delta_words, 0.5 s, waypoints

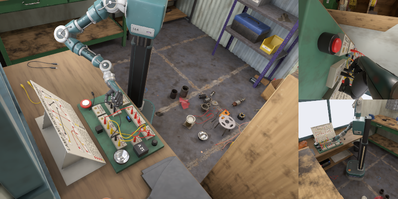R -81 947 776, -28 50 -82, 95 0 -33, 9, tips 18 30 106, 18 64 108, 6 44 75, -10 41 66, -22 39 59. Base. Camera 1791, 10 74 67, 99 -14 0

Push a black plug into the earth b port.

R right 4 up 33 away 12 tipaway 2 ccw 4 tipright 1 open 1t500499500i500500500m500501500r500500500l500500499 B500500500
